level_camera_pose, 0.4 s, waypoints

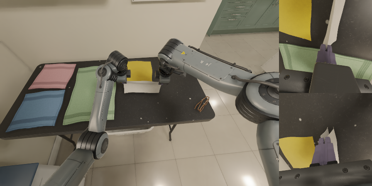R 131 525 447, 1 96 27, -3 27 -96, 2. L -92 526 456, 1 96 27, -3 27 -96, 2. Base. Camera 652, 0 82 57, 100 0 0
R533631362501596527497527404002 L477631364501596527497527404002 B500500500

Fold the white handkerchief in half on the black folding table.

R533632361501596529497529404002 L477632363501596529497529404005
